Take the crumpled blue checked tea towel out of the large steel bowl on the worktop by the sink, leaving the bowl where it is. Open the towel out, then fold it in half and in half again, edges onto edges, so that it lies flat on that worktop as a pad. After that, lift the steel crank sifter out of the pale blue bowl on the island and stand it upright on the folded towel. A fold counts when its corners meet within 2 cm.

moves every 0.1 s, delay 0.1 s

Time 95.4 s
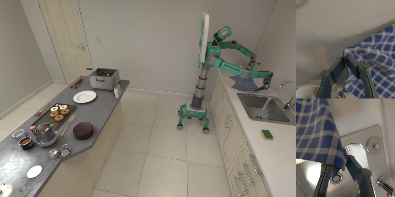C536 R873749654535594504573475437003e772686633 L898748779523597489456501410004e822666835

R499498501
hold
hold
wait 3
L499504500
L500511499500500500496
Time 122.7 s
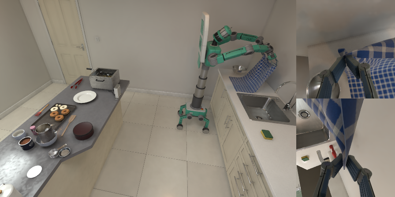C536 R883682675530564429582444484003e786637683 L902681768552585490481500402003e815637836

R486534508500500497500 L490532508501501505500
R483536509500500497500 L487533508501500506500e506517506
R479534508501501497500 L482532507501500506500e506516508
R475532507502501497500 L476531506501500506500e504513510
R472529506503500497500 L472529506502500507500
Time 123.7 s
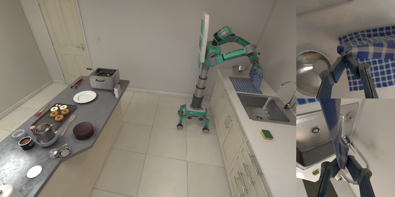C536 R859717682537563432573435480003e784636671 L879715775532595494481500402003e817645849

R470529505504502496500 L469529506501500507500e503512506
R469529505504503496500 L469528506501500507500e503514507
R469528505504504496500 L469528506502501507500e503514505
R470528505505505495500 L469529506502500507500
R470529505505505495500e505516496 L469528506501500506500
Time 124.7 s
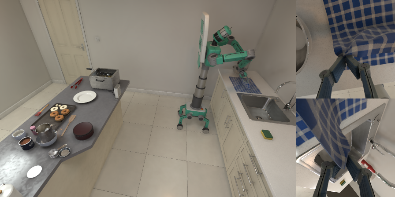C536 R828748688539568437557429459003e787648668 L848747782509600498481500402003e818656855

R470528505505505496500 L470527505501501506500e503516500
R473525505505505496500 L472525505501500506500e503518500
R479519504504504497500 L478518504501500504500e502514500
R486512502502502498500 L485512503501500502500
R492505501501501499500 L492505501
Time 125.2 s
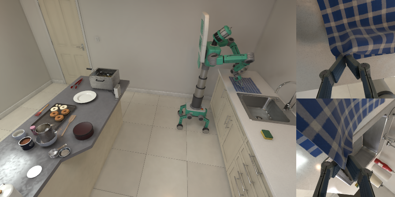C536 R816760690538570440550429450003e790657669 L836759784501600500481500402003e819662856

L497500499500500501500
L499498499
R499499499
hold
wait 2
R500498500
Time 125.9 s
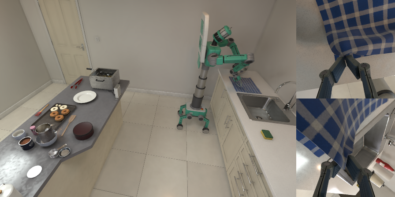C536 R815761690538570440550430449003e790657669 L835760784499600500481500402003e819662856

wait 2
R499499499
hold
R498500499 L498500500
R496502500 L496504502
R494505500 L494510504
R491509500 L492515505
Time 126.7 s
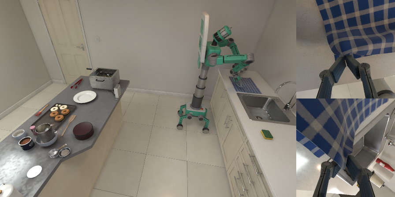C536 R815762690538570440550430449003e790658669 L835761785499600500481500402003e819663856

R489512500500500499500e502515499 L491519506
R489513500500500498500e502517499 L490521506
R490512499500500497500e502515501 L491519504
R492511498500499495500e503512505 L492515500
R493511498500499494500e503513505 L492512498500500499500e501510495
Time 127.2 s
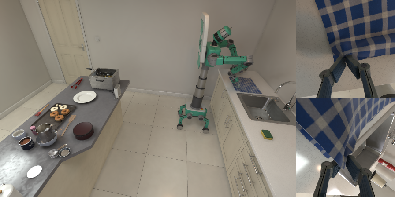C536 R810768690541569440547428449003e791665670 L831772787499600500481500402003e820669855

R495510498500500493500 L494510496
R495509498500500494500 L494509497
R497504498500499495500 L496504497
R497502499 L497502498
R498500499500500499500 L498501499
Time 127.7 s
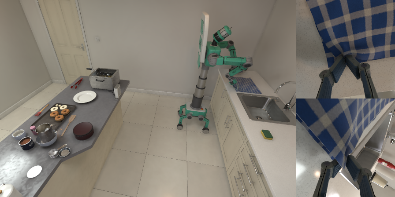C536 R809773689548564441541423450003e792670672 L829777786500600500481500402003e820671853

hold
hold
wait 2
R499499500500500500510 L499500500500501500510
R498498500500500500508 L499500501500501500516
L499501502500500500500
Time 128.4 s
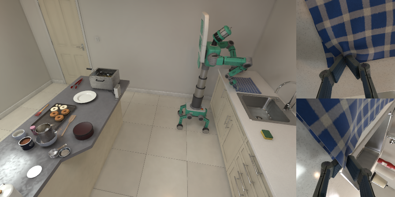C536 R808773689548564440541423450003e792671672 L829777786501600500480500402003e820671853

R498497500500500499513 L499501504500500500526
L500500505
R498497500500500500509 L500500505500500500510
L500501505
R498497500 L500501504
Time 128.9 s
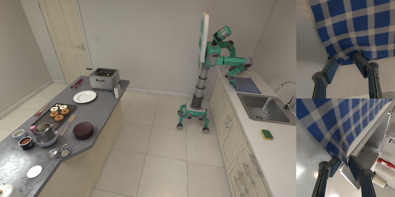C536 R808773689548564440540423450011e792670672 L829777788501600499480500402038e820671855

R497497500 L500501505
R496497500 L500501505
R495498501 L499501504
R495498501 L499501504
R495498501
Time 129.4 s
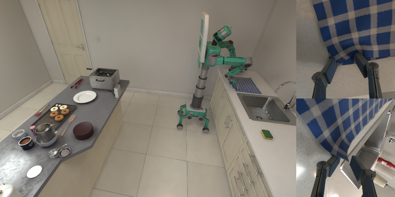C536 R806772690548564440540423450022e792670672 L829777789501600499480499402039e819671857

R496497500 L499500502
R496496500 L499496501
R494495501 L500491500
R491492502 L501482498e499493502
R488489502500500500507 L502474496501500500504e499489502
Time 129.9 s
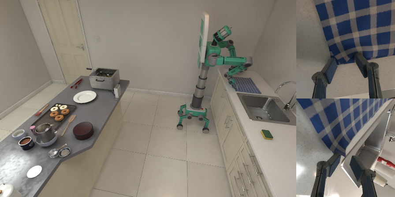C536 R804770690548564440540423450022e792669673 L830774789500600500480500402039e819669857

R487487503501501500500 L505470494e499486501
R489486504503502501515 L507469492500500499509e499485499
R494486505506505503500 L511474490
R500483506508508504524e493486480 L516476487500500498511
R504482507511510505500e491484477 L521478484500500498500
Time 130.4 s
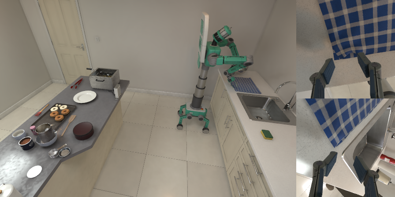C536 R800763693542570443539429442046e790663668 L835760785502600500480500402054e819662856

R507482507512512506508e490483476 L522479483500500498505
R508482508513512506500e489485476 L523479483499500497500
R507482509513512507509 L522480484499500497505
R507481510513511507500 L522480483499500497500
R507481510514511506500 L523480483500500497500
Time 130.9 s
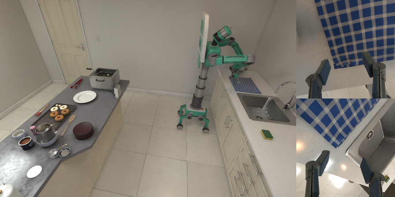C536 R804754698521586454532449420063e785655656 L848750777506600499481500402064e820658850

R507482511513512505500 L523482481500500497500e503501481
R507482515513512505500 L523484477499500496500
R506484523513512504500e498504495 L523490470499500496500
R505486530512513502503e501504499 L524494462499500496503
R504488535512514501500e505506507 L524499456499500497500
